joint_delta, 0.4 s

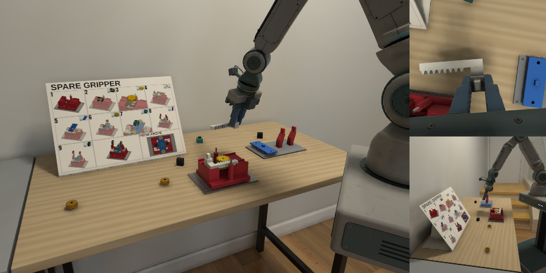R joints 30 27 11 122 -30 12 31, 523 -175 136, 32 -14 -94, -40 -92 0, 17. Torso joints 553. Base. Camera 172 670 415, 46 -82 -34, -87 -49 1

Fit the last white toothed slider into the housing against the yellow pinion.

R221449323617347458883483
